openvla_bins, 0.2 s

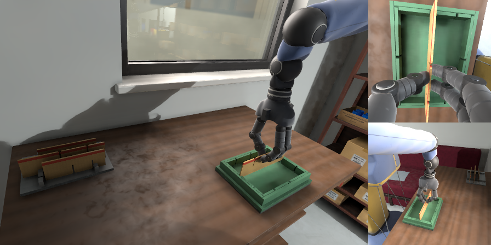R 251 97 637, -5 92 39, 54 35 -77, 0, tips 0 -9 175, 15 9 177, -15 9 177. Camera 447, 11 -88 -46

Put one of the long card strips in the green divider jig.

128 129 128 128 128 128 0 128 128 128 128 128 128 128 128 128
